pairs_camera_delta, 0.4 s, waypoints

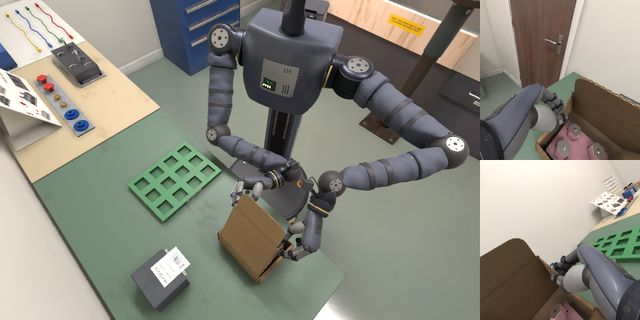R -2 143 820, -42 81 -41, -89 -46 -1, 0, tips 19 38 124, 27 54 127, 6 50 126, -10 43 56, -22 42 51. L 113 241 745, -72 50 47, -18 -80 57, 1, tips 18 -41 123, 21 -60 126, 6 -54 126, -10 -43 56, -22 -42 51. Base. Camera 896, 1 -57 -82

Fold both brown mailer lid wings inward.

R: position x=+12 y=+9 z=+27 rotation rx=+2.1 ry=-5.4 rz=-2.8 grip=+1 thumb thumb_x=-2 thumb_y=+32 thumb_z=-16 index index_x=-9 index_y=-21 index_z=-9 middle middle_x=-1 middle_y=-16 middle_z=-10 ring ring_x=+0 ring_y=+0 ring_z=+0 little little_x=+1 little_y=-1 little_z=+1 | L: position x=+9 y=+10 z=+29 rotation rx=+1.7 ry=+2.3 rz=+3.1 grip=-1 thumb thumb_x=-3 thumb_y=-28 thumb_z=-15 index index_x=+0 index_y=+21 index_z=-9 middle middle_x=-1 middle_y=+18 middle_z=-11 ring ring_x=+0 ring_y=+0 ring_z=+0 little little_x=+1 little_y=+1 little_z=+1 | base forward=+0 left=+0 turn_left=+0.0
